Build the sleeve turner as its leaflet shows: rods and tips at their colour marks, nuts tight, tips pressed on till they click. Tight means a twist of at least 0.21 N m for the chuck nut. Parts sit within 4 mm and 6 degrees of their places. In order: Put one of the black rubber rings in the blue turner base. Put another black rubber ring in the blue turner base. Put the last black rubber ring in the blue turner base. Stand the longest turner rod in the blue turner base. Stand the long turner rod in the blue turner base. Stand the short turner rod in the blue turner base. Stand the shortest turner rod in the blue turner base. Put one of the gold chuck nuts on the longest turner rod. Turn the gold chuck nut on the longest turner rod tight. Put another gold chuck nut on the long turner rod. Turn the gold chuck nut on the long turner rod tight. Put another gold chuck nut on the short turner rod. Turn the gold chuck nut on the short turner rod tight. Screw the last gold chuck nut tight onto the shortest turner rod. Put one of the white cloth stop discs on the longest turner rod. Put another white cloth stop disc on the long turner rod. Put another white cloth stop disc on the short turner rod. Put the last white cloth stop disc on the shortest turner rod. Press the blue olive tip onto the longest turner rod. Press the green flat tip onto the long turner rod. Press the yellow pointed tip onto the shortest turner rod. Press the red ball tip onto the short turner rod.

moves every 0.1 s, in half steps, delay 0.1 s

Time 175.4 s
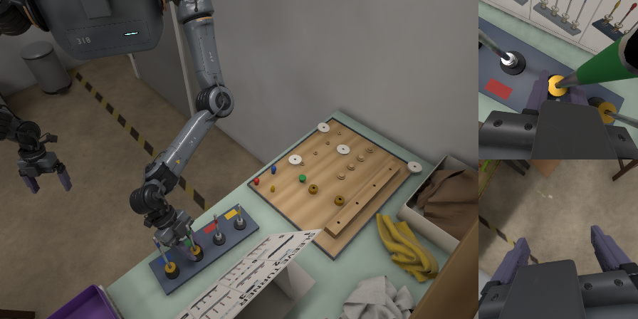C551 R345703391502597475400500494094e274608414 L467709338553578465445500417029e480653436

L498500499500522500500
L499500497500522500500
L501500498500516500500
L501500498500510500500
L501500498500508500500
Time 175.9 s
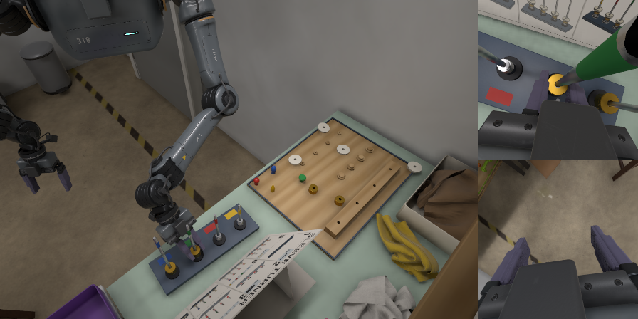C551 R345703391502597475400500494094e274608414 L467709338547578458432500426029e484655440

L501500496500508500500
L501498496500508500500
L500500500500498500500
hold
hold
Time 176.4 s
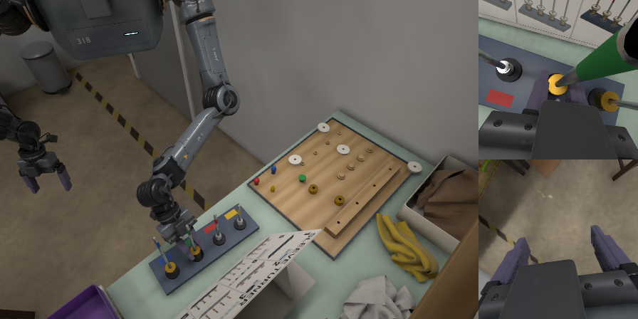C551 R345703391502597475400500494094e274608414 L467709338545578456430500428029e485655441

hold
hold
L500500500500504500500
L500500500500510500500
hold
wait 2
